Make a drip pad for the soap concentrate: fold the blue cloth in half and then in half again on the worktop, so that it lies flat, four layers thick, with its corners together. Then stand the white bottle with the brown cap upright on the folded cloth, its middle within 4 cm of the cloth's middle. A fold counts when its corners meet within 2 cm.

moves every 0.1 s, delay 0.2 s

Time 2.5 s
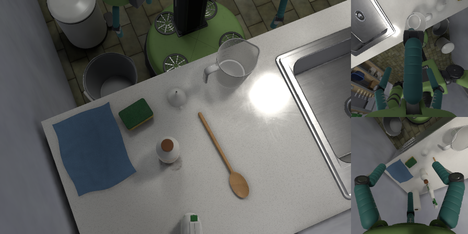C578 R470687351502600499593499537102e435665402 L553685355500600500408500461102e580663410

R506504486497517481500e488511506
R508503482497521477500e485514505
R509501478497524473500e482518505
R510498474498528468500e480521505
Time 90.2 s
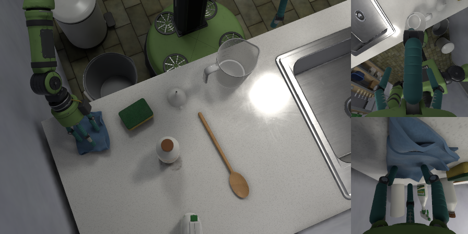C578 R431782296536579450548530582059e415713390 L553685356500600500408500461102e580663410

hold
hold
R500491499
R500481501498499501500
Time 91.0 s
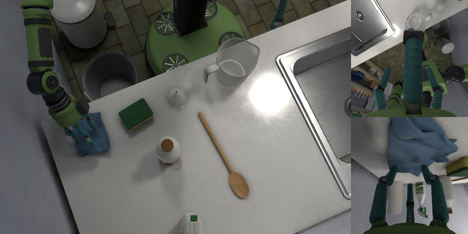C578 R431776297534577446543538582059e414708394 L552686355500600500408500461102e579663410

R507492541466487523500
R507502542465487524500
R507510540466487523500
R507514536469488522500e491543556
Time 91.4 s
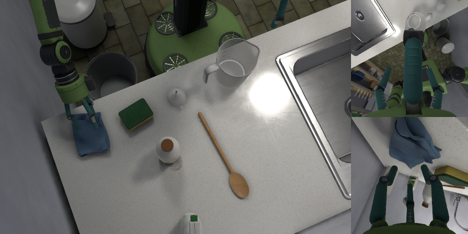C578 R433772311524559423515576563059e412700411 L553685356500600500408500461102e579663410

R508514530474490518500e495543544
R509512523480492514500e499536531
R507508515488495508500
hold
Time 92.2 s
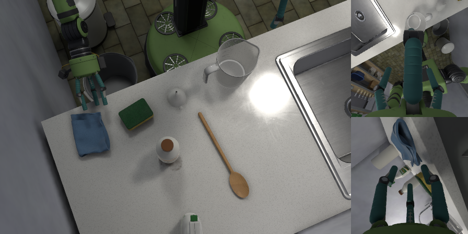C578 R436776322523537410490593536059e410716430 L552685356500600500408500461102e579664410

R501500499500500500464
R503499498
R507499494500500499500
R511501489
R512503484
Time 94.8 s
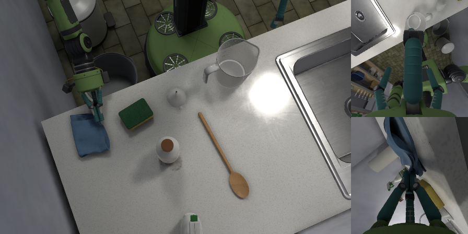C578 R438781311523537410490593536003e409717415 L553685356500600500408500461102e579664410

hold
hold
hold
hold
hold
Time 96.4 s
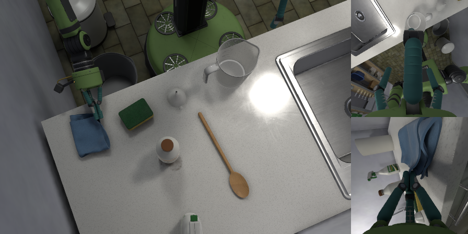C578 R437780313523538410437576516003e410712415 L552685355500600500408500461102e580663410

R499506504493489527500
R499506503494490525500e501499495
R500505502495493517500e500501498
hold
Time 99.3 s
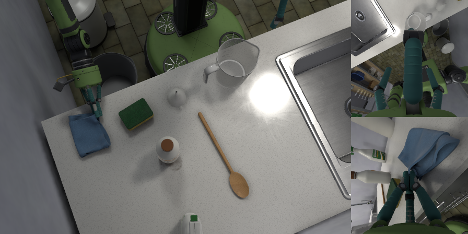C578 R436782315523538410412547497003e410711413 L552685356500600500408500461102e580663410

hold
hold
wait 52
R500498501
R500496502
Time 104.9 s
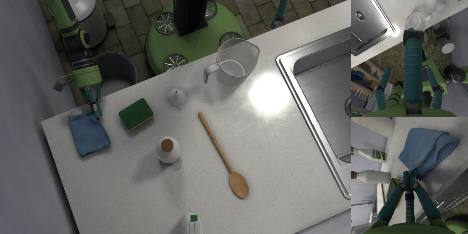C578 R436782315523538410412547497003e410711413 L552685356500600500408500461102e580663410

R499495503
R499497504
R500498504
hold
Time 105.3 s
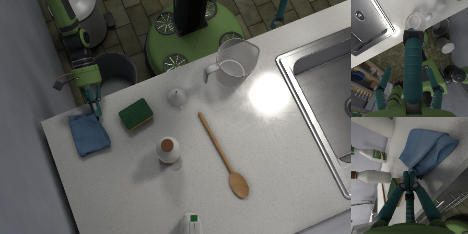C578 R436781316523538410412547497003e410710414 L552685356500600500408500461102e580663410

R500500501
hold
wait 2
R500500500500500500513
hold
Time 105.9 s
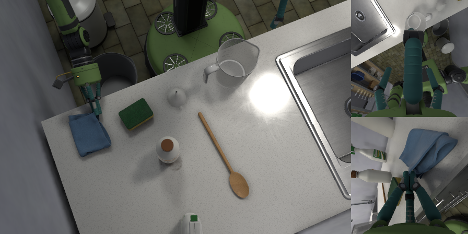C578 R436781316523538410412547497003e410709415 L552685356500600500408500461102e580663410

hold
hold
hold
hold
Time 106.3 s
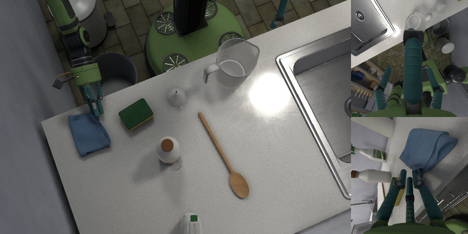C578 R436781316523538410412547497016e410709415 L552685356500600500408500461102e580663410

R501499504
R501498509
R500496515
R499496518
R498495520
R498496521
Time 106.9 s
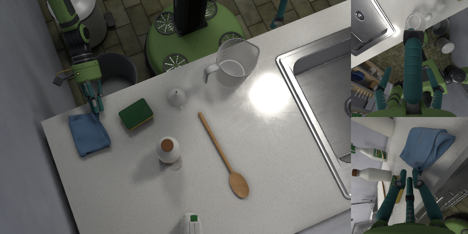C578 R436780320523538410412547497016e410708418 L552685355500600500408500461102e580663410

R498497515
hold
R500499503
hold
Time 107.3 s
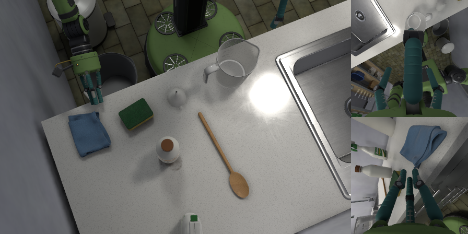C578 R436779325523538410412547497016e410705422 L553685356500600500408500461102e580663410

R500500500
hold
R503493501501499502540
R509479503503497505540
R515467503505495508540e509468510
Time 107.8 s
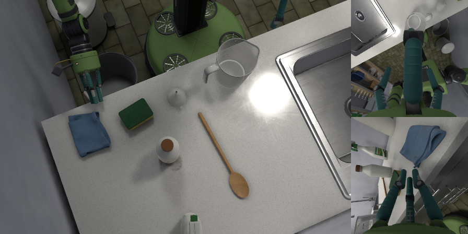C578 R436778326523538411411546497029e411705422 L552685355500600500408500461102e580663410

R521461499507493511540e516450495
R526462494509492512540e523438478
R531464486510491513531e531432463
R535466479511490514500e539432457
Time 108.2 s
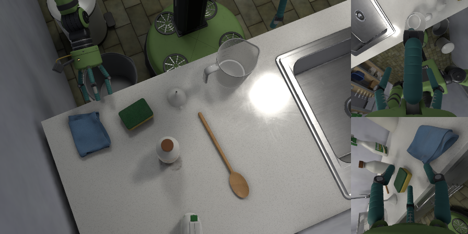C578 R442766325524548416407536494101e415691422 L552685356500600500408500461102e579664410

R539465474511488516500e548435455
R542464472512487517500e552442460
R545462471512486517500
R545462470513486518500e522482481
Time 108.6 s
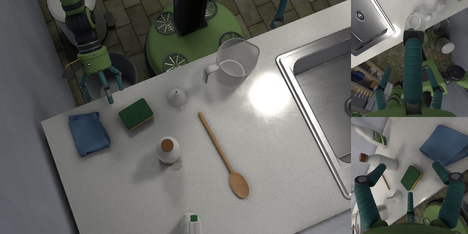C578 R452756319524561424403522487102e429670409 L552685355500600500408500461102e579663410

R545463469513487519500e501505481
R544467467513487520500e491519470
R544475464513487520500e496524452
R546486462513486521500e512520437
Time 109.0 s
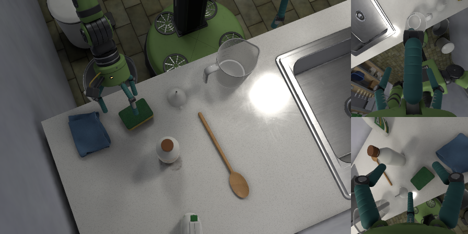C578 R469743308519578440404503472102e433667401 L553685356500600500408500461102e579663410

R548495462514486520500e528515431
R549501464513487519500e540512432
R544502469512488516500e543511441
R536503475509490513500e539511453
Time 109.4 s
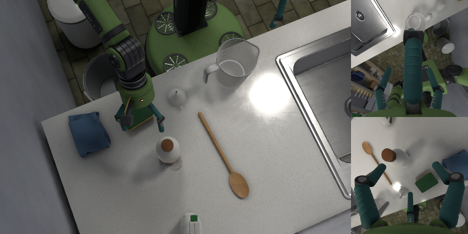C578 R482741297509588454409488459102e440673380 L552685355500600500408500461102e580663410

R525502483506492509500e529510468
R514501491503496505500e516507483
R506500497501498502500
R502500499
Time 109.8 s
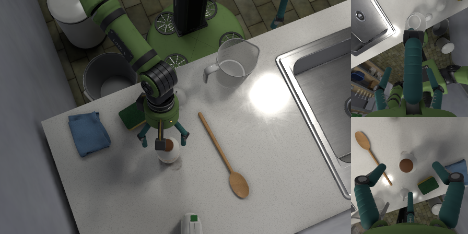C578 R492742290502593463416481449102e451676368 L553685355500600500408500461102e580663410

hold
hold
R501515499e495510495
R500531497e494517490
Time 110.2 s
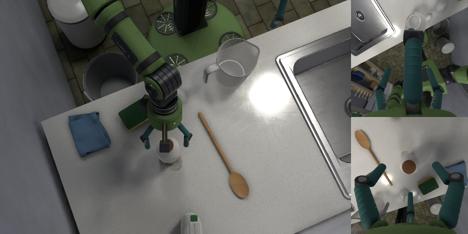C578 R492742290502593462416481449102e451676367 L552685356500600500408500461102e579663410

R500546496e496521486
R500550494500500499500e500519486
R501546495
R501540495
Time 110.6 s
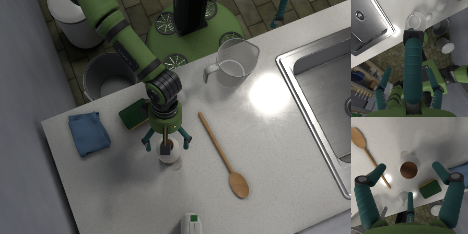C578 R492755288502593463416481449102e450682363 L552685355500600500408500462102e580663410

R501532495
R500527495
R500518496
hold
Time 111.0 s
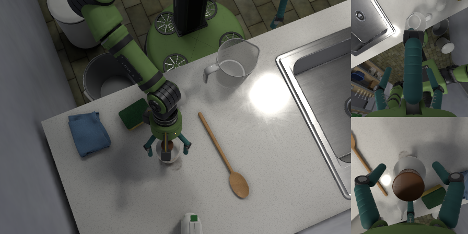C578 R492765287502593463416482449102e452686360 L553685356500600500408500461102e580663410

hold
hold
R500500500
hold
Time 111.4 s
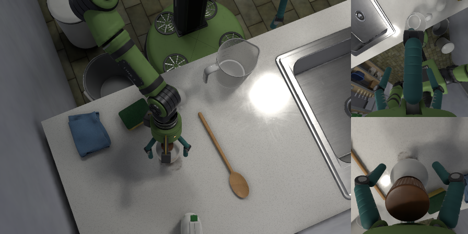C578 R492768286502593463416482449102e452687359 L552685355500600500408500461102e580663410

R500500500500500500460
R500500500500500500460
R500500500500500500460
R500500500500500500460
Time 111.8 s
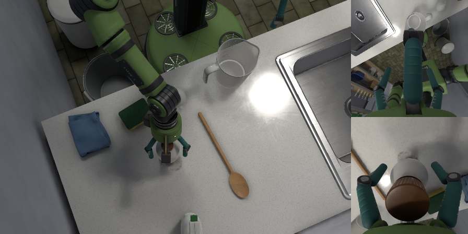C578 R492768286502593463416482449080e452687359 L552685355500600500408500461102e580663410

R500501500500500500490
R500501500500500500490
R500501500500500500490
hold
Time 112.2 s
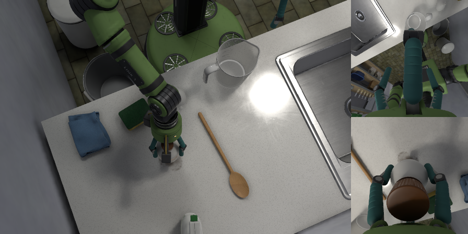C578 R492767286502593462416481449073e453687359 L553685356500600500408500461102e580663410

hold
hold
hold
R495486501
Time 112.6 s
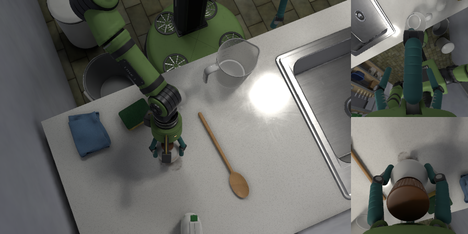C578 R492767286502593462416481449073e453687359 L553685356500600500408500461102e580663410

R488472503501502499500
R470468507501506499500
R452473512501511499500
R437483518501514500500
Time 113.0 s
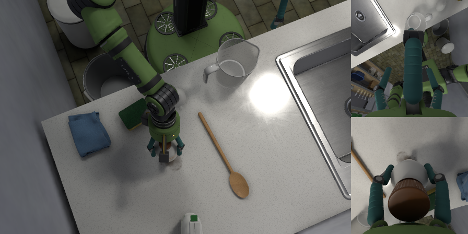C578 R489762287502593463415482451072e449685362 L553686355500600500408500461102e580663410

R431489519501515500500e460505531
R430492518501516500500
R430494518502516500500
R430493518502517500500
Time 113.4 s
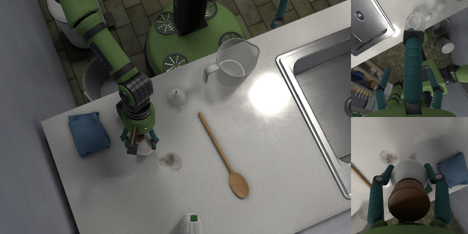C578 R468757292497593464408483464072e436687371 L552685355500600500408500461102e580663410

R430493518502516501500
R432494518501516501500
R435496517501515501500e477517525
R447503515501513500500e483514520
